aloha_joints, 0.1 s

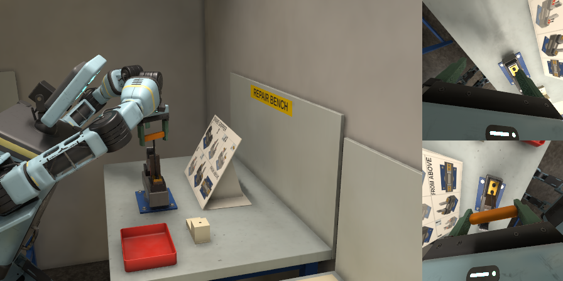R joints 145 -7 -79 62 -70 107 -53, 469 90 1133, 0 0 -100, -79 -62 0, 89. L joints 164 70 -98 112 -62 115 -78, 382 372 1126, 1 0 -100, 82 -57 0, 110. Torso joints 365. Base. Camera 560 -1385 1546, 7 96 -28, 100 -8 -2
[2.870, 1.220, -1.712, 1.953, -1.085, 2.002, -1.360, 1.00, 2.534, -0.122, -1.385, 1.085, -1.228, 1.874, -0.933, 0.81, 0.365, 0.000, 0.000, 0.000]

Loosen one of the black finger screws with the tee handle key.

[2.870, 1.219, -1.712, 1.952, -1.085, 2.002, -1.361, 1.00, 2.502, -0.125, -1.337, 1.087, -1.277, 1.898, -1.442, 0.72, 0.365, 0.000, 0.000, 0.000]
